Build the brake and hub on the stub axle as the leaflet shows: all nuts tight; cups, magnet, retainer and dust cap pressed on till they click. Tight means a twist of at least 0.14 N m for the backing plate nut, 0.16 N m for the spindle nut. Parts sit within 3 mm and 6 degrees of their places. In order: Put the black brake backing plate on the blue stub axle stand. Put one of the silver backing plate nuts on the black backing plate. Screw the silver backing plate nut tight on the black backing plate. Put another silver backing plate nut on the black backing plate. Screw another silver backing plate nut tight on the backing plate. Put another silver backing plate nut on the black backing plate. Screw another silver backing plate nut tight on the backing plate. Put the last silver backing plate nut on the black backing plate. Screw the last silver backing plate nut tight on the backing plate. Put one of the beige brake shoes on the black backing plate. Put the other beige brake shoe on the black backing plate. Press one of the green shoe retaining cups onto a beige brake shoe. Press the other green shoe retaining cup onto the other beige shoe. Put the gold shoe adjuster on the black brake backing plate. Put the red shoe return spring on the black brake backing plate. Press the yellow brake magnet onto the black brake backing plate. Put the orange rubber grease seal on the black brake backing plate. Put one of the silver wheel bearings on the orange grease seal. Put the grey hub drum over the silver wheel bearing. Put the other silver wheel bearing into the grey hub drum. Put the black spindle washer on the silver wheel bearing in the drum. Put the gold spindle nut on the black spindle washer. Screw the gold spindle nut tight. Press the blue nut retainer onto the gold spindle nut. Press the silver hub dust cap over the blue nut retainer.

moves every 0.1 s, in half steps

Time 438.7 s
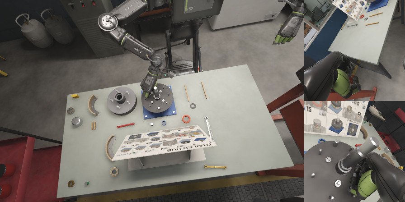C565 R474704357502600499442500418006t518532606i518562607m506543570r490540563l479539556e429627415 L651681417500600500554500584008t518469606i518437608m507457574r490460566l478461560e668653507

R500498502498398500500t500499500i500501500r500500502l500500502e448494574 Le500502500
R500498502498406500500t499503500i500497500m500500503r500500503l500500504
R500498502498438500500t500505498i501495498l500500502
R498498502498482500500t501513494i502489494m500501498r500501499l500501499
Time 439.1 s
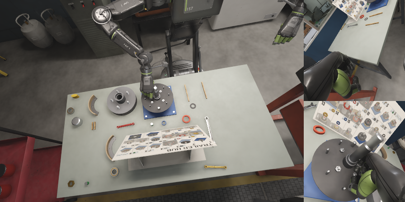C565 R474704357502600500493500400002t518534606i518559606m506543573r490540565l478539559e420626428 L651681417500600500554500584008t518469606i518437608m507457574r490460566l478461560e668653507

R500498500500536498500t502518490i503485491m500500497r500500497l501500497
R500498500500580498500t501514493i502489494m500500497l501501497e533504446
R500498500500600498500m500500497r500500497l501501498
R500500500500604498500t501512493i501490494m500500497r500500497l500500498e556504422
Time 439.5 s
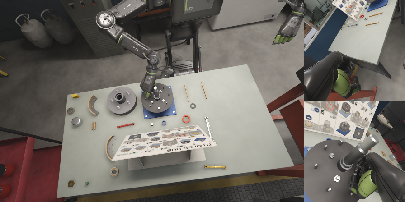C565 R474704358503600498440500420001t517535606i518559607m506544569r491540562l479540555e426627419 L651681417500600500554500584008t518469606i518437608m507457574r490460566l478461560e668653507

R498500500500604498500t502510494i502491495m500500497l500500498
R498500502502598500500t501507496i501494497
R498500502502560500500t500503499i500498499m500500501r500500501l500501500
R498500502500512500500t500499500i500501500l500500501e511496489
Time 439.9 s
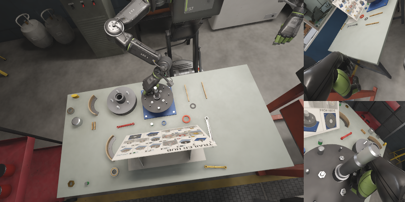C565 R474704358501600497408500462001t517535606i518559607m506543568r491540561l479540554e437629408 L651681417500600500554500584008t518469606i518437608m507457574r490460566l478461560e668653507

R498500500500462500500t500497500i499503500
R496500500500422502500
R496498501500404502500t500498501i500502500
R498496502498398500500t500499500e441492571
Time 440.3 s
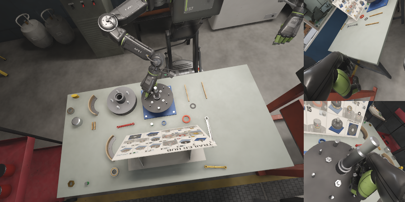C565 R474704357502600499442500418005t517532606i518562607m506543568r491540561l479540555e429627416 L651681417500600500554500584008t518469606i518437608m507457574r490460566l478461560e668653507

R500498502498398500500
R500498502498406500500i500497501m500500506r499500505l500499505
R498498502498440500500t501505498i501496499m500500505r499500504l500499504
R498498500498482500500t502513495i502490495m500500501r500501501l500500501
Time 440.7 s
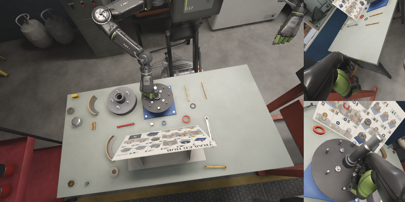C565 R474704357503600500493500400002t518534605i519559607m507543573r490540565l478539559e420626428 L651681417500600500554500584008t518469606i518437608m507457574r490460566l478461560e668653507

R500498500500536500500t500503499i500497499m500500501r500501501l500500501
R500498500500580498500t500503499i500497499m500500499r500501499l501500499e533500446 Le502500500
R500500500500600498500i500496499m500500498r500500498l501500498
R500500502500604498500t501505498i501495498m500500497r500500497
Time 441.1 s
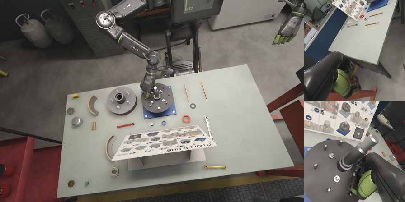C565 R474704357503600498440500420001t517534605i518559607m507543571r490541563l479539557e426627419 L651681417500600500554500584008t518469606i518437608m507457574r490460566l478461560e668653507

R500500502500606498500t501506498i501494498m500500497r500500497l500500498e564506423
R500500502502598500500t501505498i501495498
R500500502502560500500t500502499i500498499m500500501r500500501l500500501
R500500502502514500500t500499500i500501500
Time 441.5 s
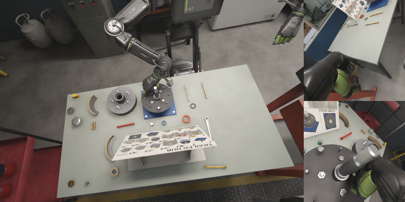C565 R474704358501600497407500462001t517534605i518559607m507543570r490540562l479539556e437628408 L651681417500600500554500584008t518469606i518437608m507457574r490460566l478461560e668653507

R498500500500462500500t500496501i499503499
R498500500500422502500e454488543
R498498502498402502500t500498500i500503500
R498498502498398500500m500500502r500500502l500500501
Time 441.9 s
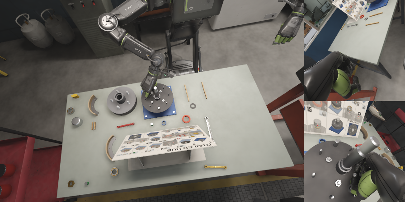C565 R474704357502600498443500418006t517531606i518562607m507543571r490541563l479539557e429627415 L651681417500600500554500584008t518469606i518437608m507457574r490460566l478461560e668653508

R498498502500398500500t501500500i500502501l500500502e448494574 Le500500498
R500500502500406502500t500499501m500500503r500500502
R500498500496442500500
hold
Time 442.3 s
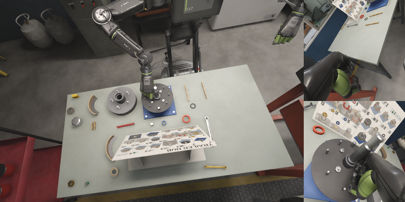C565 R474704357502600499492500400007t517531606i518564608m507543574r490540565l479539559e420626428 L651681417500600500554500584008t518469606i518437608m507457574r490460566l478461560e668653507

Rr500500501
R500498502500500500500l500500501
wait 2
R498498502500498500500t500504500i500496500
R498498502500502500500t501507497i501494498m500500499r500500499l501500499
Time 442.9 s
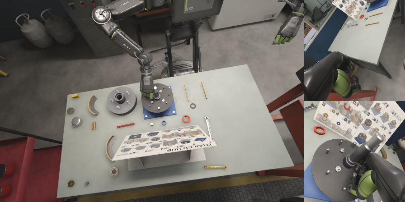C565 R474704357502600499493500400006t517531607i518563608m507543574r490540566l478539560e420626428 L651681417500600500554500584008t518469606i518437608m507457574r490460566l478461560e668653507

R498500502500540498500t500503500i500496500m499500500r500499500l501500500
R500500502500580498500t501506497i501494497m500500499r500500499l500500499e533502446
R502498500502600498500t502513493i502489493m500500497r500500497l500500497
R502498500502604500500t502514492i503488492e559502419
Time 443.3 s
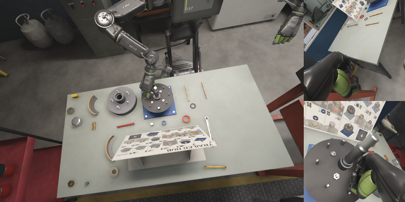C565 R473704358503600499448500415001t518535606i518559607m506543572r490540565l479539558e426627419 L651681417500600500554500584008t518469606i518437608m507457574r490460566l478461560e668653507

R502498500500604500500t501513493i502488493m500500497r500500497
R502498498500596500500t501509496i501491496l501500499
R500498500502560500500t501503499i499497499m500500501r500500501l500500501
R498500500500512500500t501499500i500501500
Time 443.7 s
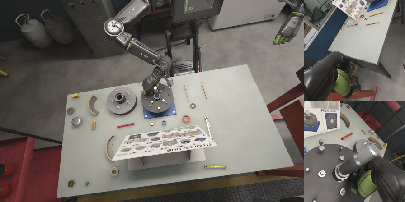C565 R474704358501600497408500462001t517535606i519559607m506543570r490540562l479539556e437629408 L651681417500600500554500584008t518469606i518437608m507457574r490460566l478461560e668653507

R498500500500460500500t501496501i499503500e482486516
R498500500500422502500t501497501
R498498502500404502500
R498498502500398500500t500499499i500502500m500500501r500500501l500500501
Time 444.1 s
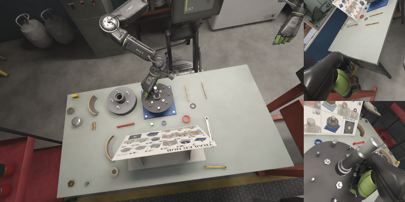C565 R474704357501600498435500424005t518532607i518562607m506543571r490540564l479539557e429627415 L651681417500600500554500584008t518469606i518437608m507457574r490460566l478461560e668653507

R498498502498398500500m500500502r500500502e444496576
R500498502498406500500t499503500i500497501m500500503l500500502
R500498502498440500500t500506498i501495498m500500501l501500501
R498498500498484500500t501513494i502488494m500501498r500501498l501500498
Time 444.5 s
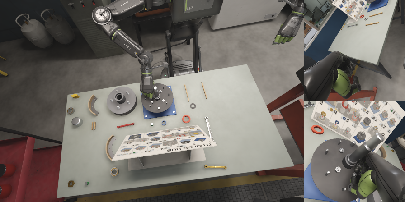C565 R474705357502600500492500400002t518534606i518560607m506543574r490540566l479539559e420626428 L651681417500600500554500584008t518469606i518437608m507457574r490460566l478461560e668653507

R500498500500536498500t502519489i503483489m500500497r500500497
R500498500500580498500t501515492i502487493m500500497e529502447
R500498500500600498500t501512494i501490495m500500497r500500497l501500498
R498498500500604500500t501511494i501491495m500500497l501500498e556502422
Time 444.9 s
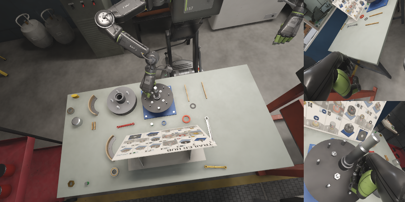C565 R474704358503600499448500414001t518535606i518559607m507543570r490540562l479539556e426627419 L651681417500600500554500584008t518469606i518437608m507457574r490460566l478461560e668653507

R498498500500606500500t501509494i501492495m500500497r500500497l500500498
R498500502500598500500t501506496i501495497
R498498502500560500500t500502499i500498499m500500501r500500501l500500501
R498498502500514500500t500499500i500501500
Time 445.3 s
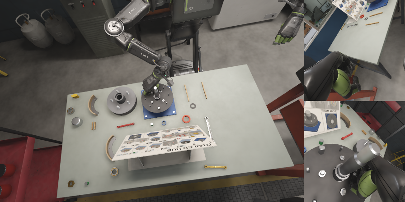C565 R474704358501600497408499462001t517535606i518559607m507543567r491540560l479539555e437629408 L651681417500600500554500584008t518469606i518437608m507457574r490460566l478461560e668653507

R498498502500462500500t500497501i499503500e480486518
R496498500500422500500
R496498501500404500500
R498500502500398502500i500501500m500500501
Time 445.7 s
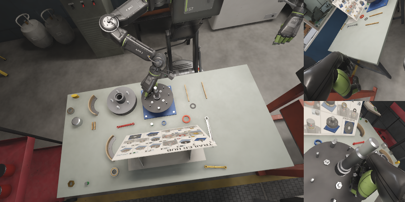C565 R474704357502600498435500424005t517532607i518562607m507543569r491540562l479539556e429627416 L651681417500600500554500584008t518469606i518437608m507457574r490460566l478461560e668653507

R500500502498398502500e449494570
R500498502498406500500t500501500i500497501m500500505r499500504l500500504
R500498500498440500500t501505498i501496499m500500504l500500503
R498500500498482500500t502512494i502490495m500501500r500501500l500501500
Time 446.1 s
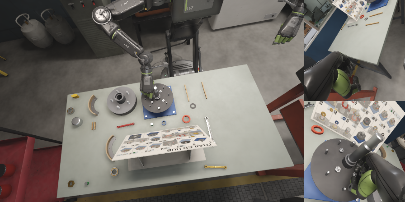C565 R474705357502600500492500400003t517533606i518560608m507543573r490540565l479539559e420626428 L651681417500600500554500584008t518469606i518437608m507457574r490460566l478461560e668653507

R500498500500536498500t502518490i503486491m500500497r500500497l500500497
R500498500500582498500t501513493i501491495m500500497r500500497l501500497e531504447
R500498500500600498500t501512494m500500497r500500497l501501498
R498498500500604498500t501511494i502491495m500500497r500500497l501501498e556502422
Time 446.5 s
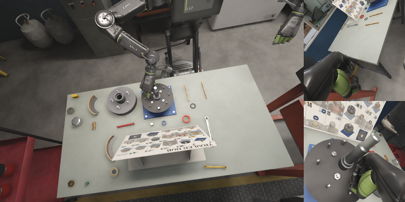C565 R474704358503600498448500414001t517535606i518559607m507544569r490540561l479540556e426627419 L651681417500600500554500584008t518469606i518437608m507457574r490460566l478461560e668653508

R498498500500604498500t501510495i501492496m500500497l500500498
R498498502502598500500t501507496i501495497r500500498l500500499
R498498502502560500500t500502499i500498499m500500501r500500501
R498498502500514502500t500499500i500501500m500500502l500500501
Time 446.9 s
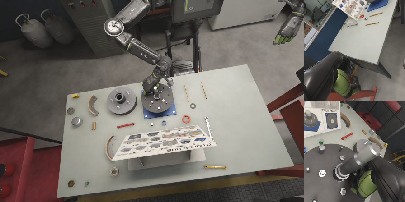C565 R474704358501600497408500462001t517535606i518559607m507544567r490540559l479540554e437629408 L651681417500600500554500584008t518469606i518437608m507457574r490460566l478461560e668653507

R498498502500462502500t501496500i500503500e482488516
R496498500500422500500
R496498501500404500500t500498500
R498500502500398500500t500499500m500500502r500500502l500500502e440494573
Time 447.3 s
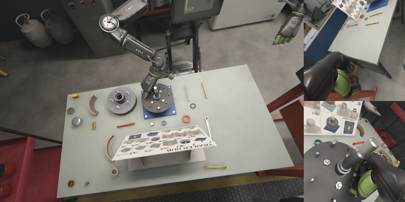C565 R474704357502600498435500424006t518532606i518562607m507544568r490540561l478540555e429627416 L651681417500600500554500584008t518469606i518437608m507457574r490460566l478461560e668654507

R500500500500398500500t500499500i500501500m500500504r500500503l501499503
R500498502498406502500r500500503
R500498502496442500500m500500503l500500502
Rr500500502l500500502
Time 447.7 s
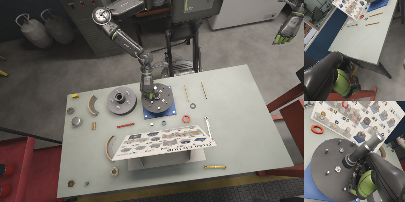C565 R474704357502600499492500400007t518531606i518563607m507543573r490540564l479539558e420627428 L651681417500600500554500584008t518469606i518437608m507457574r490460566l478461560e668653507

Rt500499500
Rm499500501
R498498500500500500500t500504500i500496501r500500501
R498498502500498500500t500507498i500495498m500500499r500500499l500500499
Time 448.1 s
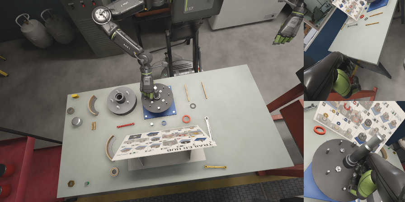C565 R474704357503600499493500400006t518531606i518562607m506543574r490540566l479539559e420627428 L651681417500600500554500584008t518469606i518437608m507457574r490460566l478461560e668653507

R500498502500504500500t500504500i500497500m500500501r500500501l500500501
R500500502500540500500t501507497i501493497m500500499r500500499l500500499e515498474
R500500500502580498500t502514492i503488493m500500497r500500497l501500497
R500500500502600498500i503487492l501500497e545502427
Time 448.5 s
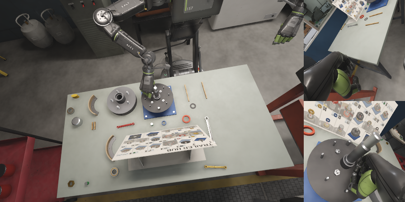C565 R474704358503600499465500406001t518535606i520559607m506543572r490540564l479539558e423627423 L651681417500600500554500584008t518469606i518437608m507457574r490460566l478461560e668653507

R500500500500604500500i501487493m500500497r500500497l501501497
R500498500500604500500t501512494i497489495m500500497r500500497l501500498e564504423
R500498500502596500500t502509496i496492496r500500498
R500500500502560500500t502503499i499498499m500500501r500500501l500500501
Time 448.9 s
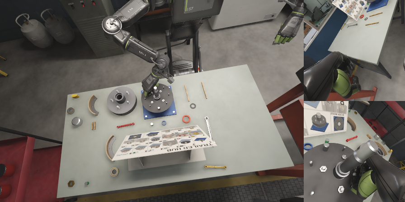C565 R474704357501600497411500455001t516535606i520558608m506543568r491540561l479539555e436628409 L651681417500600500554500584008t518469606i518437608m507457574r490460566l478461560e668653507

R498502502500514500500t501499500i504500499
R498500502500460500500t501496500i503503499
R496500500500420502500
R498500500500402502500t500498500i501503500e442490563
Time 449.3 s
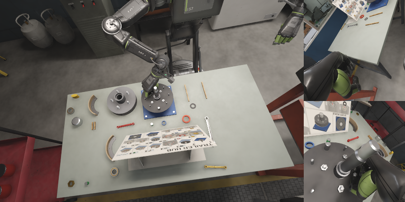C565 R474704357501600498422500438004t517532606i525560606m506543570r491540562l479540556e432628412 L651681417500600500554500584008t518469606i518437608m507457574r490460566l478461560e668653507

R500498502500398500500t500499500i498503501m500500502r500500502l500500502
R500498502498398500500i496502501m500500503
R500498502498406500500t500503501i494498501m500500504r499500503l500499503e460492565 Le500500500
R500498502498438500500t501505498i496496498m500500501r499500501l500499501
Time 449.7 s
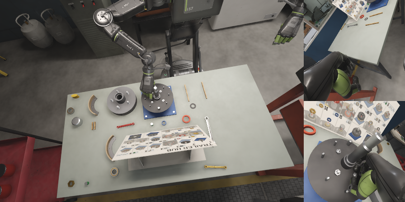C565 R474705357502600500483501401006t517532606i521562607m506543573r490540565l479539558e421626426 L651681417500600500554500584008t518469606i518437608m507457574r490460566l478461560e668653507

R500496502498480500500t502514493i500487493m500500498r500501498l500500499
R498498502498536500500t503521487i503482488m500500497r500500497l501500497
R498498500500580498500t502517491i502485491m500500497r500500497l501501497
R498498500500600498500t501514494i501488494m500500497r500500497e545504429
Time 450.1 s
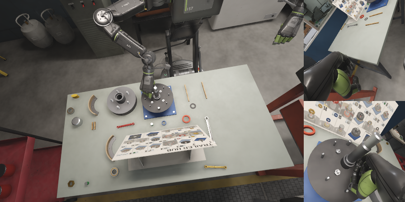C565 R474704358503600499465500406001t517535605i520559607m506543571r490540562l479539556e423627423 L651681417500600500554500584008t518469606i518437608m507457574r490460566l478461560e668653507

R498500500500604498500t502512494i501489494m500500497r500500497l501500498
R496500501502606500500t504510494i501490494m500500497l500500498e564504423
R496502503502598500500t504508496i502493496r500500498
R495500505500560500500t501503499i500498499m500500501r500501500l500500501
